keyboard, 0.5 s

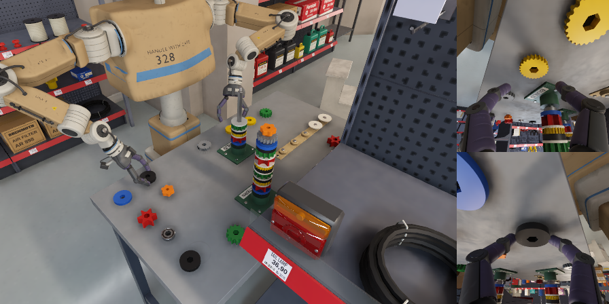R -283 733 735, 49 87 9, -17 -1 99, 52, tips 0 -35 146, 0 34 146. L 18 696 1039, -8 87 -49, 99 1 -15, 74, tips 0 46 146, 0 -45 147. Base. Camera 754, 0 65 76, 100 -1 0

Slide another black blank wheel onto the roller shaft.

R> d19 r38 w1 x15
